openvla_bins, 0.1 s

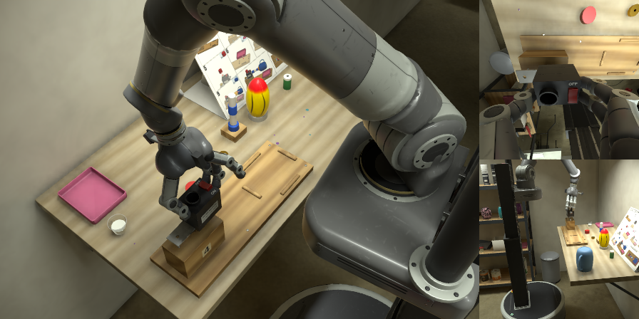R -83 76 1030, 24 69 68, 65 -63 41, 74, tips 0 -52 176, 30 43 178, 0 45 178, -30 94 176. Base. Camera 1056, -3 -64 -77

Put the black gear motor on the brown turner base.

128 129 129 128 128 128 99 128 128 128 128 128 128 128 128 128 128 128 128 128 128 128
